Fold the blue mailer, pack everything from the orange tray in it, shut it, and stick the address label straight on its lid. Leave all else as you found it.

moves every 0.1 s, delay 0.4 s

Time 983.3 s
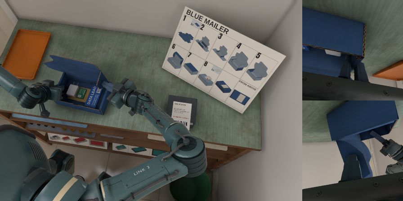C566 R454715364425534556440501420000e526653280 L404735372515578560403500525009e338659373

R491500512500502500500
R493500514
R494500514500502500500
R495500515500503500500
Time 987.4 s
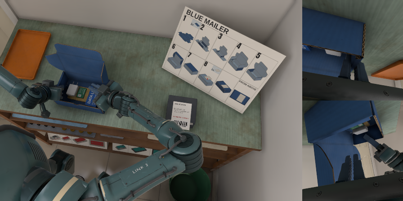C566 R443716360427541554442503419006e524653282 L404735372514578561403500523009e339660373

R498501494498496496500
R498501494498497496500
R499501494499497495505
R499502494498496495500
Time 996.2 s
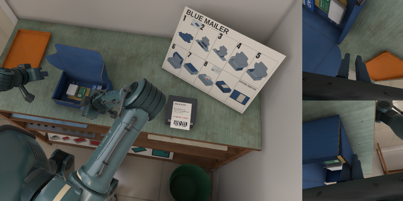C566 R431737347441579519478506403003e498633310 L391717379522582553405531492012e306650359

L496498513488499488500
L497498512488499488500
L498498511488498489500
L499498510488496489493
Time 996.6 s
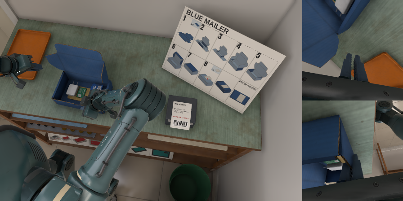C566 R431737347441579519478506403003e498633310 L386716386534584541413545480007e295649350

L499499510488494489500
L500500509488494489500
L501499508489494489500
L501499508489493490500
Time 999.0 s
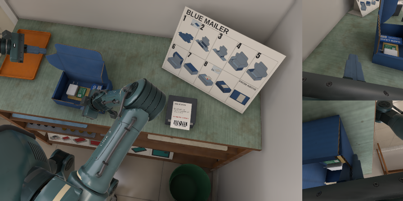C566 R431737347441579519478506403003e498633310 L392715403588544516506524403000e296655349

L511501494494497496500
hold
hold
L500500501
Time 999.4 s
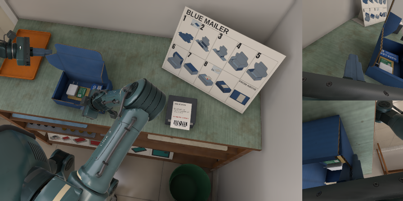C566 R431737347441579519478506403003e498633310 L400715400592535519519504402000e298659351

L500500500
L500500497
L499500495
L499500495
L499500495
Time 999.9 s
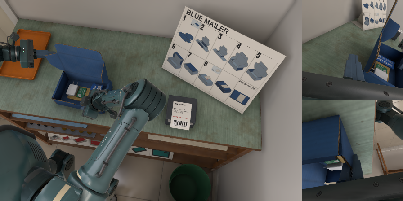C566 R431737347441579519478506403003e498633310 L402715399592534519520500402000e298659351

L500500494
L499500495
L499501495
L499501495
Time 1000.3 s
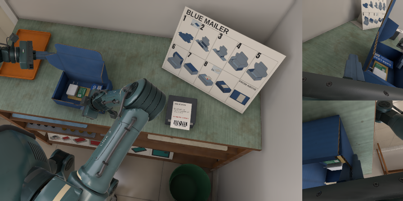C566 R431737347441579519478506403003e498633310 L402715397592534519520500402000e297659350

L499500495
L499500495
L499501494
L500501494
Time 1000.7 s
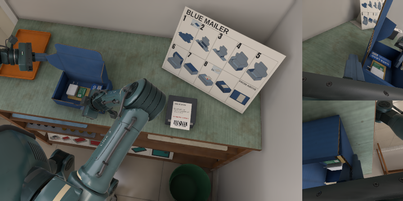C566 R431737347441579519478506403003e498633310 L401715394592534519520500402000e296659349

L500500495
L499500495
L499500494
L500500494
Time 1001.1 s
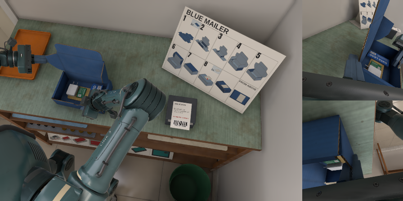C566 R431737347441579519478506403003e498633310 L401715392592534519520500402000e295659347

L500500495500501500500
L500500495
L500501494
L500501494
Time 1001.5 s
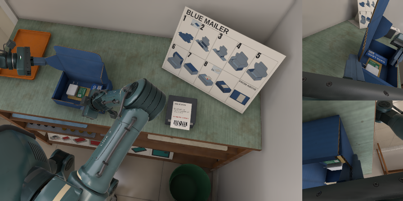C566 R431737347441579519478506403003e498633310 L401715389592534519520500402000e294658346

L500501494
L500500494
L500500493
L500500493500501500500
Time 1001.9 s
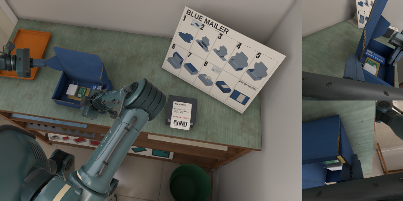C566 R431737347441579519478506403003e498633310 L400715387592534519520500402000e293658346

L501500493
L501500493
L502500493
L502500494500501500500
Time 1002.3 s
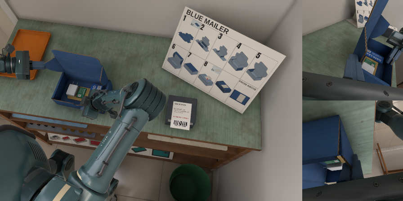C566 R431737346441579519478507403003e498633310 L400715385592534519520501402000e292658345

L503500494500502500500
L503500493
L503500493
L503500493499501499500
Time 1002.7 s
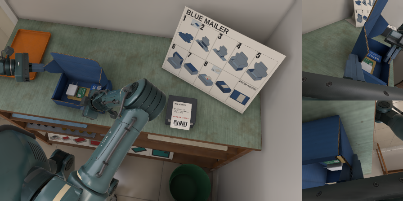C566 R431737346441579518478507403003e498633310 L400715382592535518519501402000e292658344

R500503502 L504499494
L505499494500501500500
L505499495
L505500495
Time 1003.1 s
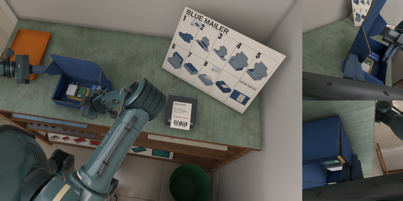C566 R431737346441579518478507403003e498633310 L401715380592535517518501402000e291658344

L505500494
L505500495
L506499496500501499500
L506500496
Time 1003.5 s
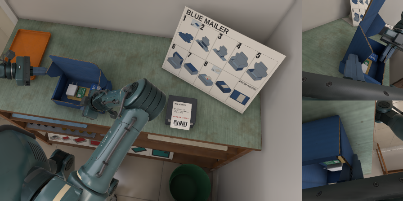C566 R431737346441579518478506403003e498633310 L402715378592535517518501402000e292659344

L506500496
L504500497
hold
hold
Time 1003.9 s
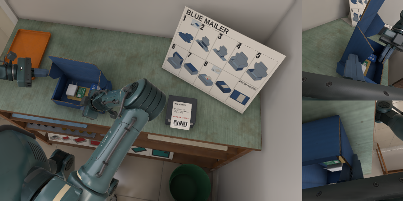C566 R431737346441579518478506403003e498633310 L404715376592534516517501402000e292660344

hold
L503500499
L505500499
L506500499
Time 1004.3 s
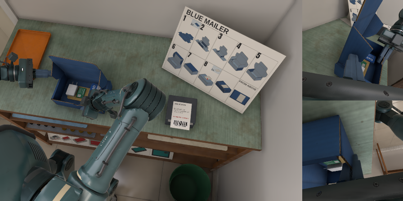C566 R431737346441579518478506403003e498633310 L405715375593534516517501401000e292661344

L507500499
L507500498
L507500499500500500500
L507500500500499500500
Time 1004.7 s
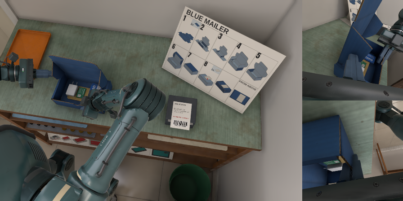C566 R431737347441579518478506403003e498633310 L406715375593534516517501401000e293661345

L507500500
L507500501
L507500502500499500500
L506501502
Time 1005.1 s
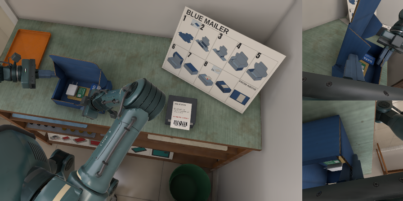C566 R431737347441579518478506403003e498633310 L409715375592534517518501402000e294663345

L506501502
L507501503
L507501502499499500500
L506501502
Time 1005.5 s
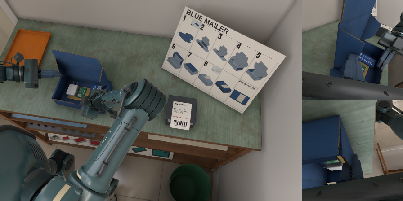C566 R431737347441579519478506403003e498633310 L411715375592534518519501402000e295666346

L506501503500499500500
L506501504
L506501504500499500500
L506501504
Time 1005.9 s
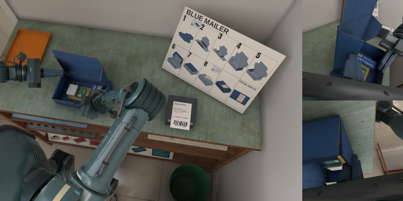C566 R431737347441579519478506403003e498633310 L414715376592534519520500402000e297667347

L505501504500499500500
L505501505
L505501505500499500500
L505500505
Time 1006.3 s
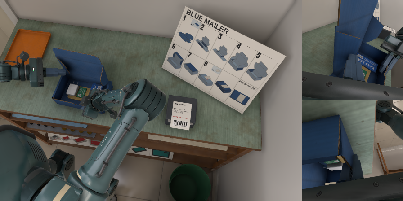C566 R431737347441579519477506403003e498633310 L416715377592534520521500402000e298669348

L505500505500499500500
L505500505
L504500505500498500500
L504500506
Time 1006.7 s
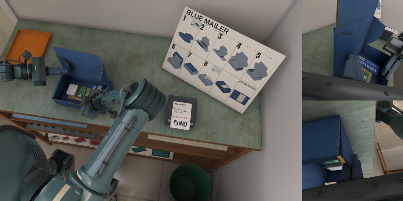C566 R431737347441579519477506403003e498633310 L418715379592534521522500403000e300671349

L505500505
L504500504
hold
hold
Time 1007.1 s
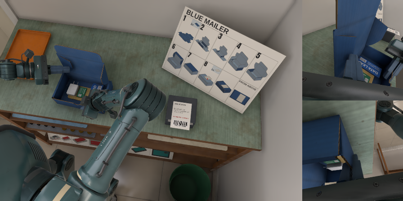C566 R431737347441579519477506403003e498633310 L419715381591534523525500403000e301672350

L494500485499501500500
L487500471498502500500
L483498469493503499500
L483495475488503497514
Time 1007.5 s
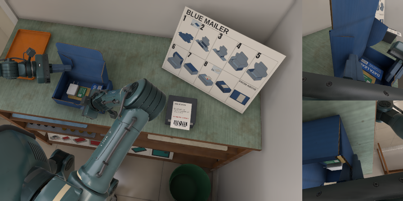C566 R431737347441579519477506403003e498633310 L420715382591534523525500403000e302672351

L485493485484502495506
L486493493483501495507
L487494498483501495500
L489495500482501495500
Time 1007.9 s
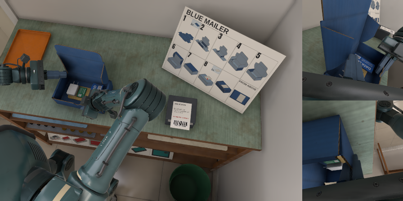C566 R431737347441579519477506403003e498633310 L415714371592534518521493403000e295668345

L490495501482501496500e499485502
L489494502482501496504
L489494503482500496500
L490495503482500496503
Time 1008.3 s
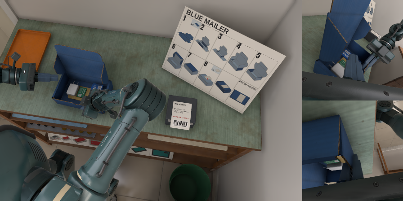C566 R431737347441579519477506403003e498633310 L409711368595530508518467407004e293658346

L492494503482500496500
L493494503482500497500
L493494504483500498500
L493494504483500498500
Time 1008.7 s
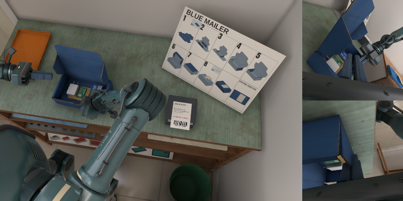C566 R431737347441579519477506403003e498633310 L404708369597525500515442420008e292655345

L494494506482500498500
L495494506482500498504
L496494506482500499500
L497494506482500499503
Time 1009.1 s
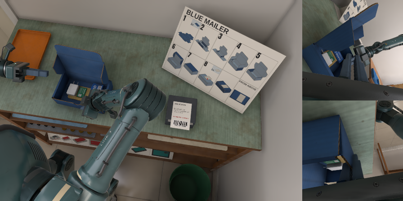C566 R431737347441579519477506403003e498633310 L401705370598520494512422438008e291654344

L497493506482500499500
L498493507482500500500
L498494507482500500500
L498494507482500501504
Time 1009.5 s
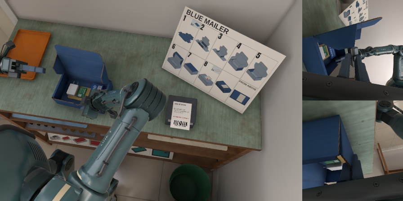C566 R431737347441579519477506403003e498633310 L398702373598515489510408462013e292653345

L498494507482500501500
L499494507482500501500
L500495507481500501500
L500495508482500502503
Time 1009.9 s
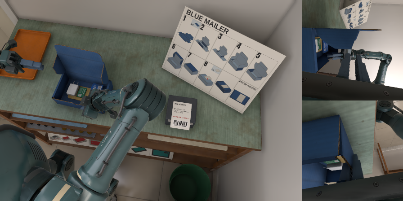C566 R431737347441579519477506403003e498633310 L397699376598511486509401488017e293653346

L501494508482500502500
L501494508482500502500e505496507
L501494508482501502500
L501493508483501502503
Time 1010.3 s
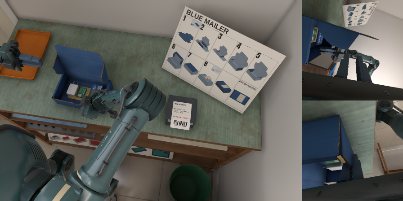C566 R431737347441579519477506403003e498633310 L397697379598508483511402516020e294653348

L501495507482500502500
L502494507482500502500
L502495507482500502500
L502495508482500502503
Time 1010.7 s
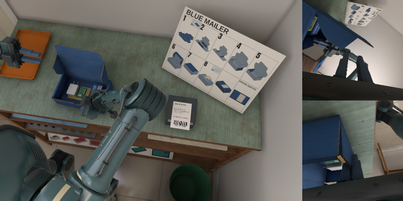C566 R431737347441579519477506403003e498633310 L397694382598506480514410542023e296652350

L502495507482500502500
L502495506482500502500
L502495506483500503500
L502496506483501503500
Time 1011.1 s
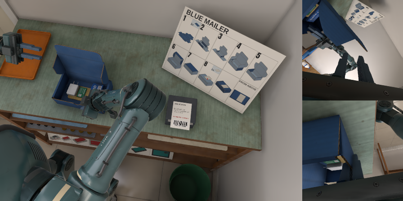C566 R431737347441579519477506403003e498633310 L398691385598504479517426565026e298652352

L503497505482500503500
L505497504482500503504
L506497503482500503500
L506498504482500504500e506495506
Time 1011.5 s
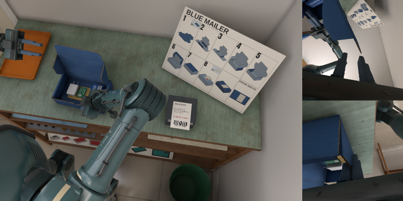C566 R431737347441579519477506403003e498633310 L399689388597501478520446582026e300652354

L506499504483500504500
L506499503483500504500
L506499502482500504500
L506499502484500504503
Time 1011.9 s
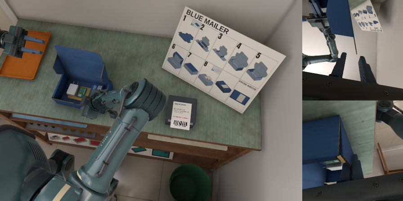C566 R431737347441579519477506403003e498633310 L401688390597499477522472594030e302651356

L504500501490500503500
L501500501497500501494
hold
hold
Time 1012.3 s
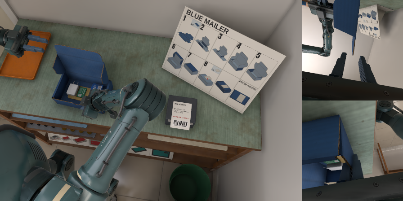C566 R431737347441579519477506403003e498633310 L404687391597499477523499597030e304650358

hold
hold
L507501498
L514501496500500500495
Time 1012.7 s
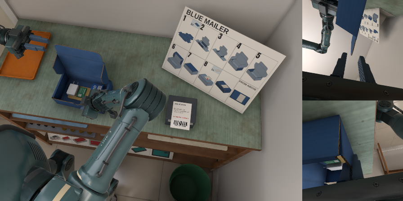C566 R431737347441579519477506403003e498633310 L404687391597500477523505597027e304650358

L518500496
L518500496500500500494
L517500496
L516500496
L510500497
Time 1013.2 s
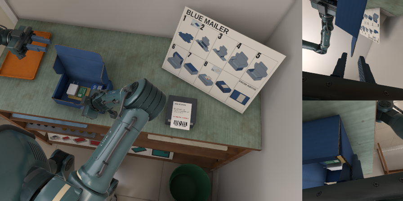C566 R431737347441579519477506403003e498633310 L408687390597500477523505597022e307650360

hold
hold
L500501501501500500480
hold
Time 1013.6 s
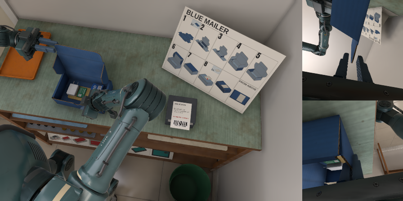C566 R431737347441579519477506403003e498633310 L415687388597500477523505597020e309651362

hold
L500500500
hold
hold
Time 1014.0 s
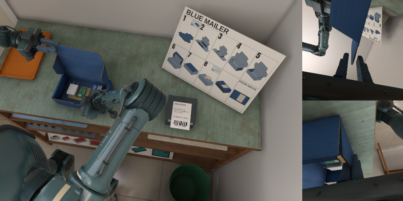C566 R431737347441579519477506403003e498633310 L416687388597500477523504597012e309651362

hold
L500500499501499499500
L499500497504499499500
L499500495506499498500
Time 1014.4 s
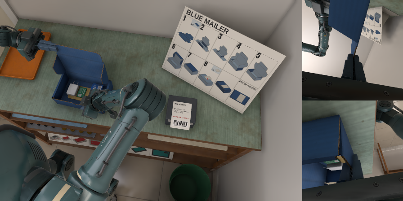C566 R431737347441579519477506403003e498633310 L416687388597500477523504597002e309651362

L499500495507500498500
L499500495508500498500e497498498
L499500495508499498500
L499500495509499497500
L499501495510499497500
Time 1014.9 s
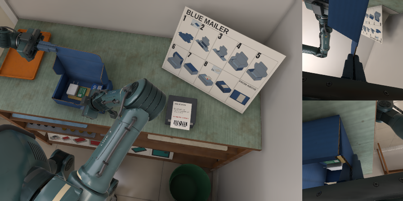C566 R431737347441579519477506403003e498633310 L415687387597500477523497597002e308651361

L499501495509499497500
L500501495509499498500
L500502495509500497500
L500502496509500497500
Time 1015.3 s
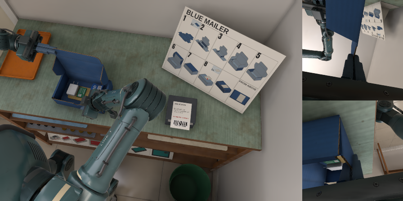C566 R431737347441579519477506403003e498633310 L414687384597500477523483596002e307651360

L500502496509499497500
L500502495510499497500
L500502495510499497500
L500502495510499497500
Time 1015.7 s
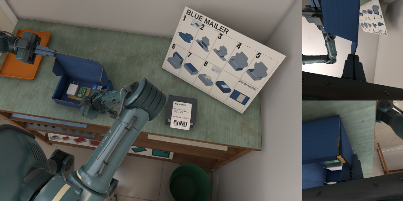C566 R431737347441579519477506403003e498633310 L414688382597500476522470593002e305652359

L500502495511499497500
L500502495512499497500
L500503496512499497500
L500503496513499497500
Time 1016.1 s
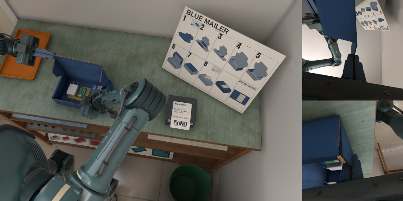C566 R431737347441579519477506403003e498633310 L413688379597499477521457588002e304653357

L500504496513499497500
L500504496513499497500
L500504496513499497500
L500504497513499497500
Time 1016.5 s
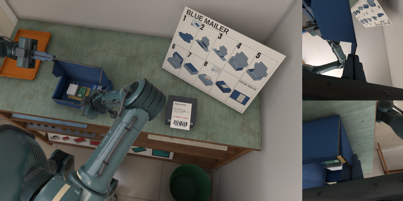C566 R431737347441579519477506403003e498633310 L413689377597499477519442579002e302654356

L501504497514499497500
L500505496514499496500
L500505496514499496500
L500505497513499497500
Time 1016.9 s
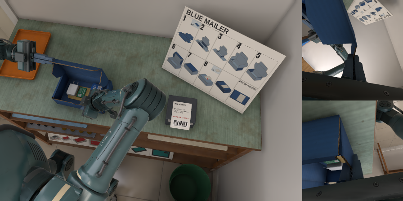C566 R431737347441579519477506403003e498633310 L412690375597499477516427567002e301655355

L500505497513500497500e501500501
L501505497513499497500
L501505498513499497500
L501506498514499496500
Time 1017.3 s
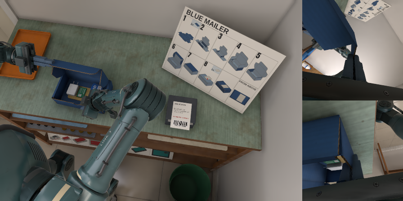C566 R431737347441579519477506403003e498633310 L412692373597499477512415551002e301656354

L501506499514499496500
L502506499513500497500
L502506499513500497500
L502506499513500497500
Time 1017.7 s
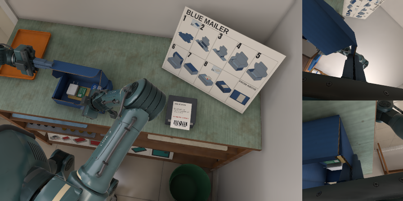C566 R431737347441579519477506403003e498633310 L411694372597500477508406533002e301657354

L502506499513500497500
L501506499513499497500
L501505499510499497500
L502504500505500498500
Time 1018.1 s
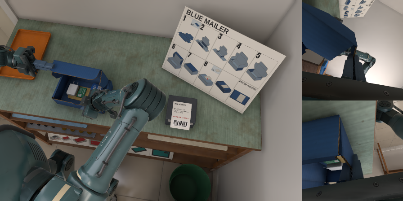C566 R431737347441579519477506403003e498633310 L411696371597500476503401513002e301658354

hold
hold
R500500500500500500500
hold
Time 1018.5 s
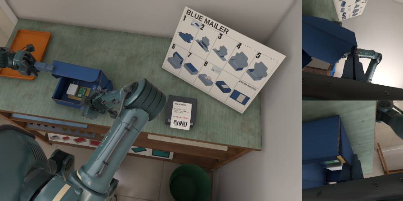C566 R431737347441579519477506403003e498633310 L411697370597500476499400497002e301659354

hold
hold
R500500501500500500519
hold
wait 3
